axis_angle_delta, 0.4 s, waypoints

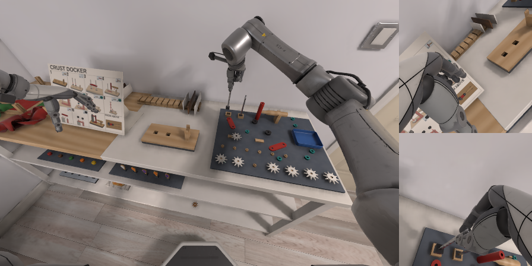R 781 -153 187, 0 0 -100, 89 -45 0, 0, tips 17 41 134, 18 59 135, 7 49 68, -11 46 60. L 525 435 204, 0 0 -100, -89 45 0, 104, tips 9 10 133, 25 -112 135, 6 -113 135, -11 -113 131. Base. Head 0 46. Camera 136 1 532, 70 0 -72, 0 -100 0

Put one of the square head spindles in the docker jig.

right position: -5.8 14.4 0.6; rotation: -0.51 0.81 0.29 0.2; thumb: 0.2 1.7 -0.7; index: 0.3 -1.7 -0.7; middle: 0.0 -0.1 0.0; ring: 0.0 0.0 0.0
left position: 0.0 0.0 0.0
base: 0.0 0.0 0.0
head: 0.1 0.0
